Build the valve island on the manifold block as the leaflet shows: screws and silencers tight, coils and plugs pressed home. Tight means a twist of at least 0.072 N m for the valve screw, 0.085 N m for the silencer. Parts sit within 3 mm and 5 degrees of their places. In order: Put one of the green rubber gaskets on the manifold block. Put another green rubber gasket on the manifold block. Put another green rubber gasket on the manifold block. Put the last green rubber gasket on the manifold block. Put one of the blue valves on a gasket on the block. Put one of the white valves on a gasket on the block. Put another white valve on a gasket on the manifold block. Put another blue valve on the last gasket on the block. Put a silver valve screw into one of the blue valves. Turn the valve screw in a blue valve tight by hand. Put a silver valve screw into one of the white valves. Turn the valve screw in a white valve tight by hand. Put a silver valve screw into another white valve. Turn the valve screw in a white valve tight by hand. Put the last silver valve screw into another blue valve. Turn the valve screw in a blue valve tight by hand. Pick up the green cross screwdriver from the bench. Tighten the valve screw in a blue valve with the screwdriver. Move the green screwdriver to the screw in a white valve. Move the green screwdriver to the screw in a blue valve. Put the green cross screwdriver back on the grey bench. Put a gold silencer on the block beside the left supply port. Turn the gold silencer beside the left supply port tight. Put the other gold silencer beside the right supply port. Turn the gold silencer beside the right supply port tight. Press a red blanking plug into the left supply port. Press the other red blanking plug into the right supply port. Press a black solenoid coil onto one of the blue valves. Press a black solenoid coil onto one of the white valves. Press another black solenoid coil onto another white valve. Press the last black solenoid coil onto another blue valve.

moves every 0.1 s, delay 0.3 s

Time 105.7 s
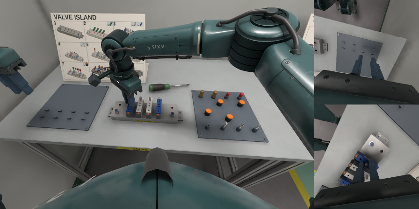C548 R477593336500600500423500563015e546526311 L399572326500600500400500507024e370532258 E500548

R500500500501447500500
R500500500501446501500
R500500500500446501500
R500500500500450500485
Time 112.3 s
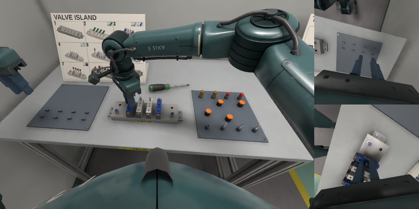C548 R477594336500600501432499573015e546527312 L399572326500600500400500507024e370532258 E500548

R500500500501445500500
R500500500501446500500
R500500500500445500500
R500500500500449500500
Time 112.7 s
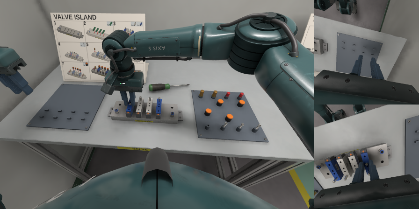C548 R477593336499600500400499499015e547528312 L399572326500600500400500507024e370532258 E500548

R500500500500468500500
hold
R500500500500499500500
R500501500500500500485
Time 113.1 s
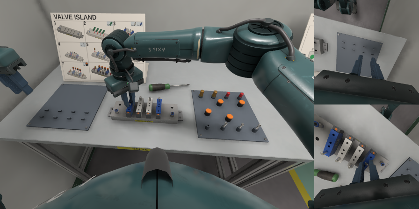C548 R477593336500600500431500427015e547530312 L399572326500600500400500507024e370532258 E500548

hold
hold
R500500500
R500500500500504500500
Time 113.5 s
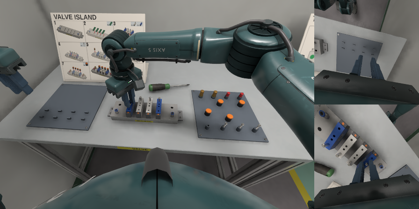C548 R477593336500600500439500421013e547530312 L399572327500600500400500507024e370532258 E500548

R500500500500523500500
R500500500500544500500
R500500500500553500500
R500500500500554499500
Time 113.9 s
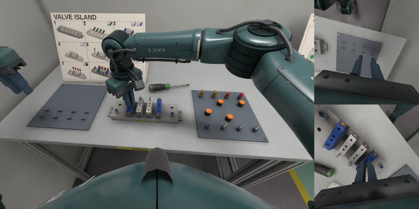C548 R477593336500600500437500422008e547531312 L399572326500600500400500507024e370532258 E500548

R500500500499554499500e498494499
R500500500499555500500
R500500500500555500500
R500500500500554499500
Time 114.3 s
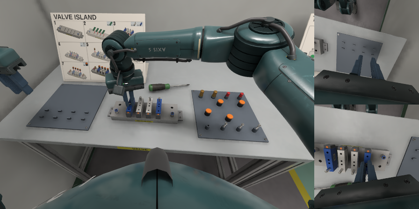C548 R477593336500600501401500484008e547529312 L399572326500600500400500507024e370532258 E500548

R500500500500554499500
R500500500500555500500
R500500500500555500500e498493499
R500500500500555499500
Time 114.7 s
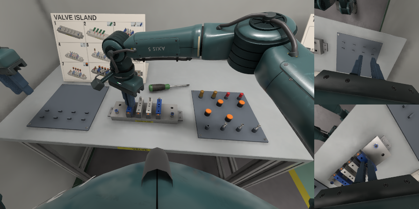C548 R477594336500600500421500562008e547527312 L399573326500600500400500507024e370532258 E500548

R500500500500554499500
R500500500500555500500
R500500500500555500500e497492498
R500500500499554500500
